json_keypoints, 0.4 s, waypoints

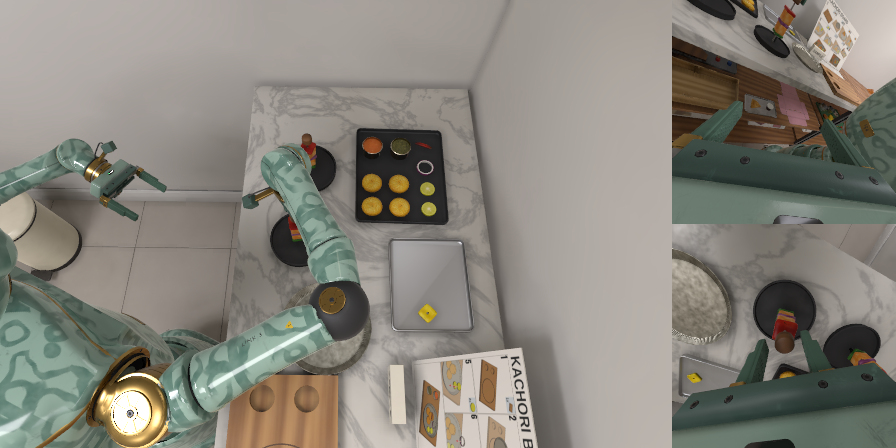R 509 -236 161, -1 0 -100, 48 88 0, 46. L 415 149 68, -3 -94 -33, -92 -10 39, 110. Base. Camera 183 -487 1039, 36 16 -92, 43 -90 1
{"right": {"points": [509.8, -236.1, 280.8, 493.2, -265.2, 161.0, 524.8, -207.4, 160.7]}, "left": {"points": [419.4, 262.0, 107.6, 355.9, 142.1, 93.0, 475.0, 155.7, 42.5]}, "base": [0.0, 0.0, 0.000]}

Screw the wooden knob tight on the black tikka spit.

{"right": {"points": [480.5, -236.8, 323.9, 463.8, -265.9, 204.0, 495.3, -208.1, 203.7]}, "left": {"points": [419.2, 262.0, 107.7, 355.8, 142.0, 93.1, 474.8, 155.7, 42.7]}, "base": [-0.1, -0.1, 0.000]}
